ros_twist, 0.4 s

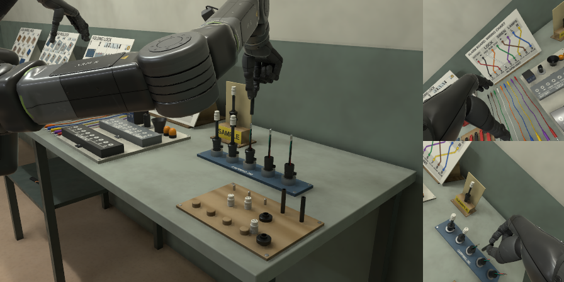R 572 -327 1009, -3 8 -100, 96 29 0, 0, tips 15 38 124, 16 57 125, 6 44 67, -10 41 59, -21 41 54. L 439 361 1104, 0 0 -100, -100 0 0, 96, tips 15 12 123, 21 -106 124, 4 -106 125, -13 -107 122, -28 -104 102. Base. Camera -113 -926 1197, 64 70 -32, 74 -68 0

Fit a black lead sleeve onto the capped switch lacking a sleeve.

right_twist: {linear: {x: 0.026, y: 0.031, z: -0.046}, angular: {x: 0.00, y: 0.00, z: 0.00}}
right_gripper: {position: 0.000}
right_thumb: {thumb_x: 0.000, thumb_y: 0.000, thumb_z: 0.000}
right_index: {index_x: 0.000, index_y: 0.000, index_z: 0.000}
right_middle: {middle_x: 0.000, middle_y: 0.000, middle_z: 0.000}
right_ring: {ring_x: 0.000, ring_y: 0.000, ring_z: 0.000}
right_little: {little_x: 0.000, little_y: 0.000, little_z: 0.000}
left_twist: {linear: {x: 0.000, y: 0.000, z: 0.000}, angular: {x: 0.00, y: 0.00, z: 0.00}}
left_gripper: {position: 0.096}
left_thumb: {thumb_x: 0.000, thumb_y: 0.000, thumb_z: 0.000}
left_index: {index_x: 0.000, index_y: 0.000, index_z: 0.000}
left_middle: {middle_x: 0.000, middle_y: 0.000, middle_z: 0.000}
left_ring: {ring_x: 0.000, ring_y: 0.000, ring_z: 0.000}
left_little: {little_x: 0.000, little_y: 0.000, little_z: 0.000}
cmd_vel: {linear: {x: 0.000, y: 0.000}, angular: {z: 0.000}}
